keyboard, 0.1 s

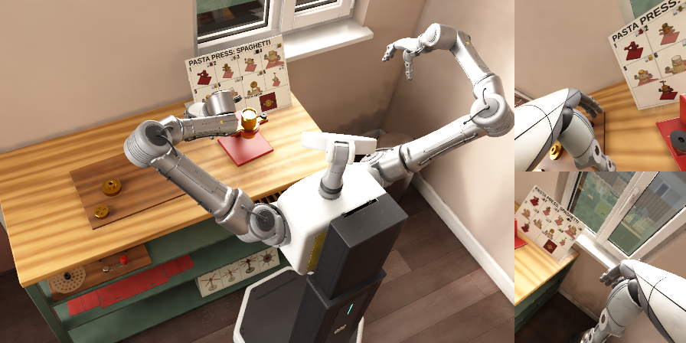R 586 1206 1468, 0 100 0, -51 0 86, 104, tips 9 -10 133, 25 112 135, 7 113 135, -11 113 131. L -114 1363 1273, 0 100 0, 78 0 -63, 87, tips 10 1 134, 26 -102 136, 7 -102 135, -11 -44 71. Base. Camera 1554, 5 78 62, 100 -6 0

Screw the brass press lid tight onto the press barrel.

L> a23 f7 s11 q1 x1
